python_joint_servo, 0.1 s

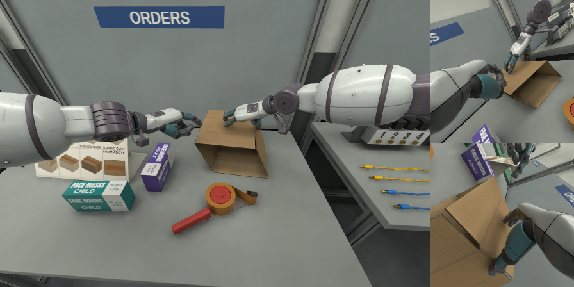R joints -45 135 63 96 96 -18 -44, 878 -122 172, 60 0 -80, 13 99 10, 119, tips 22 -14 152, 29 131 153, 6 130 154. L joints 131 61 -109 120 44 -25 56, 737 113 204, 29 -32 -90, -74 52 -42, 0, tips 44 -96 117, 40 -136 149, 7 -50 80. Torso joints 384. Base. Head 0 38. Camera 239 0 567, 79 0 -62, 0 -100 0
right.servo_j([-0.782, 2.356, 1.104, 1.680, 1.681, -0.319, -0.765])
right.gripper.move(0.119)
right.move_thumb(0.022, -0.014, 0.152)
right.move_index(0.029, 0.131, 0.153)
right.move_middle(0.006, 0.130, 0.154)
left.servo_j([2.281, 1.059, -1.896, 2.098, 0.776, -0.428, 0.985])
left.gripper.move(0.000)
left.move_thumb(0.044, -0.096, 0.117)
left.move_index(0.040, -0.136, 0.149)
left.move_middle(0.007, -0.050, 0.080)
torso.move(0.384)
base.move(0.000, 0.000, 0.000)
head.move(-0.002, 0.663)

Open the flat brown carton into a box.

right.servo_j([-0.784, 2.345, 1.110, 1.681, 1.696, -0.329, -0.789])
right.move_index(0.030, 0.129, 0.154)
right.move_middle(0.006, 0.130, 0.155)
left.move_index(0.040, -0.136, 0.150)
head.move(0.000, 0.663)
